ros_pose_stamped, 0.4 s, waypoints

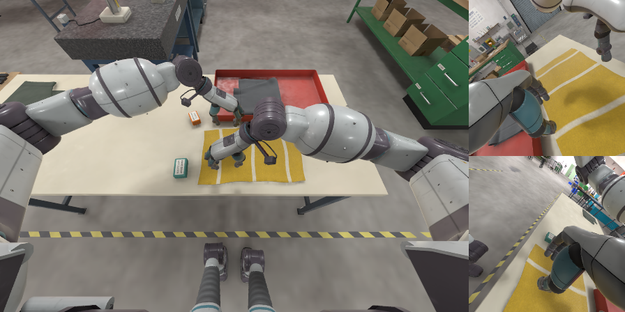R 420 29 105, 0 0 -100, -2 100 0, 55, tips 21 20 153, 30 96 154, 6 96 154. L 624 34 100, 0 -1 -100, -1 100 -1, 55, tips 21 -20 153, 30 -96 155, 6 -96 155. Base. Head 0 62. Camera 177 0 632, 47 0 -88, 0 -100 0
right_pose: {position: {x: 0.4203, y: 0.0292, z: 0.1055}, orientation: {x: -0.011, y: 1.000, z: 0.002, w: 0.002}}
right_gripper: {position: 0.0550}
right_thumb: {thumb_x: 0.0212, thumb_y: 0.0203, thumb_z: 0.1531}
right_index: {index_x: 0.0298, index_y: 0.0956, index_z: 0.1543}
right_middle: {middle_x: 0.0059, middle_y: 0.0958, middle_z: 0.1544}
left_pose: {position: {x: 0.6241, y: 0.0341, z: 0.1004}, orientation: {x: 0.003, y: -1.000, z: 0.003, w: 0.001}}
left_gripper: {position: 0.0548}
left_thumb: {thumb_x: 0.0212, thumb_y: -0.0205, thumb_z: 0.1530}
left_index: {index_x: 0.0298, index_y: -0.0958, index_z: 0.1547}
left_middle: {middle_x: 0.0056, middle_y: -0.0956, middle_z: 0.1547}
base: {forward: 0.0000, left: 0.0000, turn_left: 0.000}
head: {pan: 0.001, tilt: 1.084}

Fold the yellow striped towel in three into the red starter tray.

right_pose: {position: {x: 0.4197, y: 0.0146, z: 0.0484}, orientation: {x: -0.006, y: 1.000, z: 0.002, w: 0.002}}
right_gripper: {position: 0.0552}
right_thumb: {thumb_x: 0.0213, thumb_y: 0.0203, thumb_z: 0.1531}
right_middle: {middle_x: 0.0060, middle_y: 0.0961, middle_z: 0.1544}
left_pose: {position: {x: 0.6213, y: 0.0133, z: 0.0476}, orientation: {x: 0.003, y: -1.000, z: 0.005, w: 0.001}}
left_gripper: {position: 0.0551}
left_thumb: {thumb_x: 0.0213, thumb_y: -0.0202, thumb_z: 0.1530}
left_index: {index_x: 0.0298, index_y: -0.0955, index_z: 0.1547}
left_middle: {middle_x: 0.0056, middle_y: -0.0957, middle_z: 0.1547}
base: {forward: -0.0002, left: 0.0000, turn_left: 0.000}
head: {pan: -0.001, tilt: 1.082}
